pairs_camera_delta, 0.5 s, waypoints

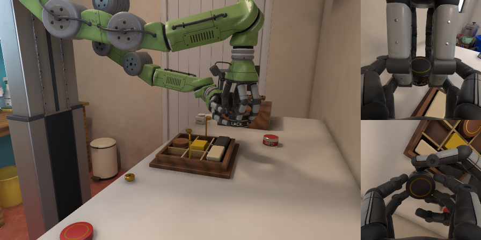R 165 -17 711, 0 96 26, -31 -25 92, 46, tips 19 -31 147, 18 31 146, -18 31 146, -18 -32 146. L 162 -14 716, 30 42 -86, -95 8 -30, 86, tips 18 51 147, 18 -51 147, -18 -33 151, -18 31 151. Base. Camera 333, 0 -97 -26

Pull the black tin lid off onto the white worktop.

R: position x=+0 y=+0 z=+0 grip=-16 thumb thumb_x=+0 thumb_y=+9 thumb_z=-2 index index_x=+0 index_y=-10 index_z=-2 middle middle_x=+0 middle_y=-10 middle_z=-2 ring ring_x=+0 ring_y=+12 ring_z=-2 | L: position x=+0 y=+0 z=+0 grip=-1 middle middle_x=+0 middle_y=+20 middle_z=-4 ring ring_x=+0 ring_y=-19 ring_z=-4 | base forward=+0 left=+0 turn_left=+0.0
